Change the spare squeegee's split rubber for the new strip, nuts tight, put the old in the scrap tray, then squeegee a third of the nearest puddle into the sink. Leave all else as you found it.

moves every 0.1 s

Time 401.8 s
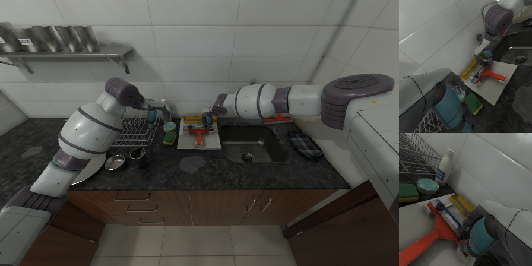C542 R515647429500600500462500592022t521538653i533580655m509581654e601547330 L450612388500600500460500409087t521495653i530389655m506388654e378614287 E500542

Rt500499500i500499500m500499500
Rt500504499i500498499m500499499
Rt501509498i499496499m500497499
Rt501512496i499495498m500496498
Rt501511497
Rt501511497i499494498m500495498
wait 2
R500499499t502514496i499492498m500494498
R500499499500502500500t502519494i499490497m500491497
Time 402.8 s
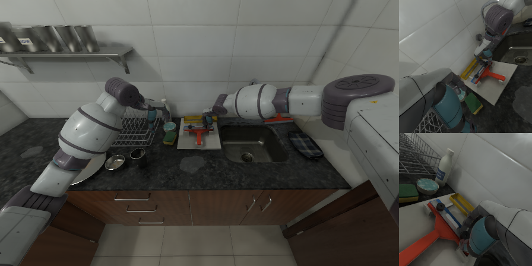C542 R515647428500600500462500593018t521540652i533578654m509579654e601548329 L450612388500600500460500409087t521495653i530389655m506388654e378614287 E500542

R500500499500508500500
R499500500499515500500t502519494
R498500500500519500500t502517495i498491498
R498500500500520499500t502515496i499492498m499493498e490498504
R499500499500520499500t503517495i498491498m499492498
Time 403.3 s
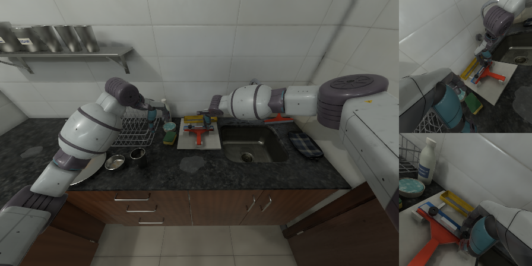C542 R515647428500600500489500599017t521541653i534578654m509579654e599548330 L450611388500600500460500409087t521495653i530389655m506388654e378613287 E500542

R499500499500519500500t503520494i498490497m499491497
R499500500500519500500t503521493i498489497m500490496
R500501500500519499500e485500505
R500501500500515499500
R499500500500510499500
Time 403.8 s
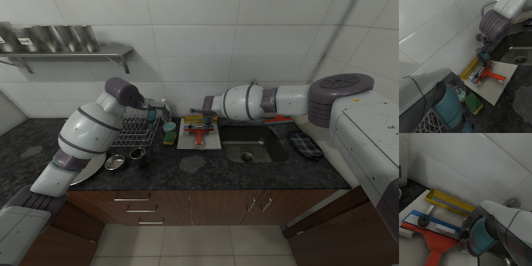C542 R515647428500600500519500598016t521541653i534577655m509578654e593548332 L450611388500600500460500409087t521495653i530389655m506388654e378613287 E500542

R500501500500507499500t503518494i498491497m500492497
R500501500500507500500t503519494i498490497m500491497
R500501500500507500500t503518494m500492497
R499501500500507500500t503516495i498492497m500493497
R499501500499511499500t503515495
